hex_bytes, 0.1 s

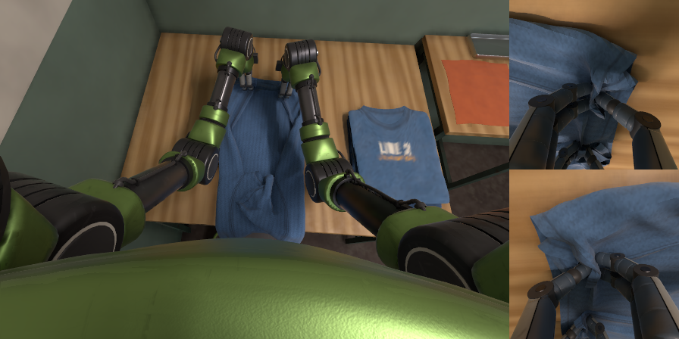R 105 706 570, -9 100 -3, -2 -3 -100, 3, tips 0 -11 144, 12 10 145, -12 10 146. L -21 704 601, 8 100 -6, 13 5 99, 3, tips 0 10 144, 12 -11 146, -12 -9 146. Base. Camera 727, 0 94 35, 100 0 0

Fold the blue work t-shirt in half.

80080A7FC800800800FFF80083D7D68007CA7E28007D07E48007F77FF800800800FFF8007C37D68008357E58008367E4800800800
